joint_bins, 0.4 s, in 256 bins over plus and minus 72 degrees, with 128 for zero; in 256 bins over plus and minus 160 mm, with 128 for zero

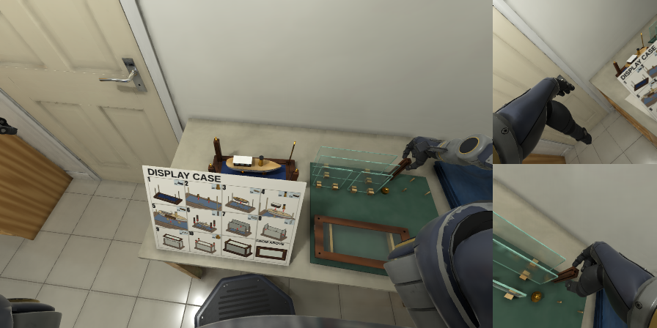R joints 85 90 -130 67 123 -17 -19, 429 -610 928, 0 0 -100, 95 -30 0, 18, tips 15 23 124, 15 70 126, 7 44 74, -10 41 66, -21 39 59. L joints 92 69 -43 101 100 -95 -25, 381 406 1232, 18 -11 -98, -85 49 -21, 96, tips 15 12 123, 21 -106 124, 4 -106 125, -13 -107 122, -28 -104 102. Torso joints 685. Base. Head -9 56. Camera 102 -11 1534, 54 -8 -83, -15 -99 0

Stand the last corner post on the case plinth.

128 128 128 128 128 128 128 13 128 131 128 129 122 128 128 128 128 128 128 128 128 128 128 128 128 128 128 128 128 128 255 128 128 128 128 128 128 128 128 128 128 128 128 128 128 128 128 128 128 128 128 128
